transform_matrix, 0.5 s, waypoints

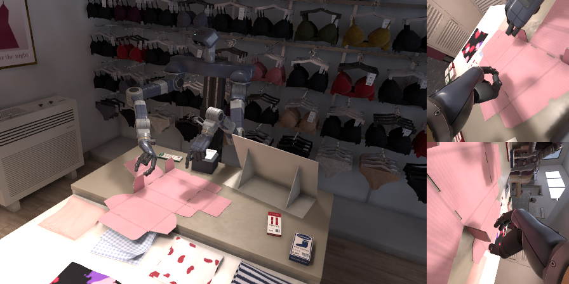R 746 -67 98, 69 -16 -70, 22 97 0, 42, tips 15 18 124, 24 75 126, 6 75 125, -10 40 66, -21 39 60. L 621 164 136, -4 9 -100, -93 36 7, 0, tips 33 -78 94, 29 -109 121, 6 -40 64, -10 -37 59, -22 -38 55. Base. Camera 1813 570 820, -88 -25 -41, -30 95 7
right matrix: -0.687 0.223 0.692 0.746 0.156 0.975 -0.160 -0.067 -0.710 -0.002 -0.704 0.098; gripper: 0.042; thumb: 0.015 0.018 0.124; index: 0.024 0.075 0.126; middle: 0.006 0.075 0.125; ring: -0.010 0.040 0.066; little: -0.021 0.039 0.060
left matrix: -0.369 -0.928 -0.042 0.621 -0.927 0.365 0.089 0.164 -0.068 0.072 -0.995 0.136; gripper: 0.000; thumb: 0.033 -0.078 0.094; index: 0.029 -0.109 0.121; middle: 0.006 -0.040 0.064; ring: -0.010 -0.037 0.059; little: -0.022 -0.038 0.055
base: 0.000 0.000 0.000

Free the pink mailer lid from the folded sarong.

right matrix: -0.688 0.224 0.691 0.757 0.157 0.975 -0.160 -0.069 -0.709 -0.001 -0.705 0.078; gripper: 0.034; thumb: 0.015 0.025 0.123; index: 0.024 0.071 0.125; middle: 0.006 0.072 0.124; ring: -0.010 0.041 0.064; little: -0.021 0.038 0.059
left matrix: -0.369 -0.928 -0.042 0.622 -0.927 0.365 0.090 0.164 -0.069 0.072 -0.995 0.136; thumb: 0.033 -0.079 0.094; index: 0.029 -0.109 0.122; middle: 0.006 -0.040 0.063; ring: -0.010 -0.037 0.058
